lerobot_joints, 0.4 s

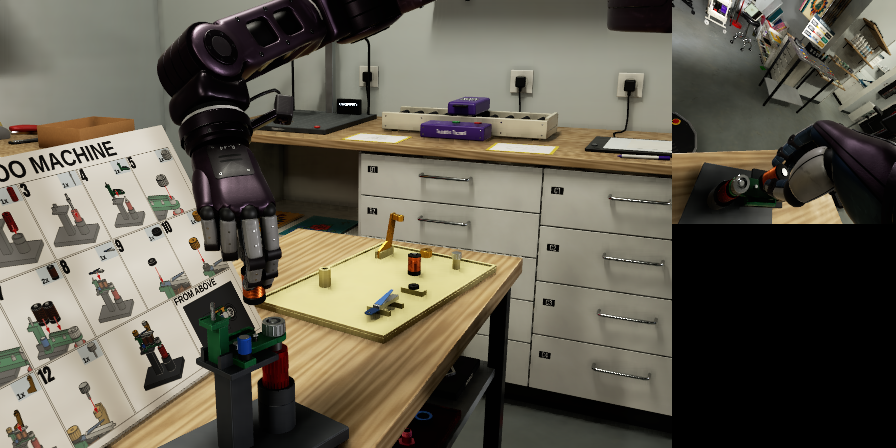R joints 67 18 -88 73 104 -60 -63, 467 47 180, -3 -3 -100, -31 95 -2, 13, tips 15 24 105, 20 50 105, 5 50 104, -9 36 48, -18 35 43. Torso joints 889. Base. Camera 435 683 402, -6 -96 -27, -100 7 0
{"j1.pos": 67.0, "j2.pos": 18.1, "j3.pos": -88.5, "j4.pos": 72.5, "j5.pos": 103.9, "j6.pos": -60.2, "j7.pos": -63.5, "grip.pos": 16, "thumb_x.pos": 15.2, "thumb_y.pos": 23.8, "thumb_z.pos": 104.9, "index_x.pos": 20.1, "index_y.pos": 49.7, "index_z.pos": 104.7, "middle_x.pos": 4.8, "middle_y.pos": 49.8, "middle_z.pos": 103.8, "ring_x.pos": -8.8, "ring_y.pos": 35.7, "ring_z.pos": 48.1, "little_x.pos": -18.2, "little_y.pos": 34.7, "little_z.pos": 43.5, "t1.pos": 888.6, "forward.pos": 0.0, "left.pos": 0.0, "turn_left.pos": 0.0}

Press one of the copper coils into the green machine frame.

{"j1.pos": 66.7, "j2.pos": 18.2, "j3.pos": -88.5, "j4.pos": 72.6, "j5.pos": 103.7, "j6.pos": -59.8, "j7.pos": -63.1, "grip.pos": 0, "thumb_x.pos": 14.6, "thumb_y.pos": 31.5, "thumb_z.pos": 103.1, "index_x.pos": 19.8, "index_y.pos": 48.6, "index_z.pos": 104.3, "middle_x.pos": 4.7, "middle_y.pos": 45.4, "middle_z.pos": 101.9, "ring_x.pos": -8.9, "ring_y.pos": 35.9, "ring_z.pos": 48.0, "little_x.pos": -18.0, "little_y.pos": 34.7, "little_z.pos": 43.4, "t1.pos": 888.6, "forward.pos": 0.1, "left.pos": 0.0, "turn_left.pos": 0.0}
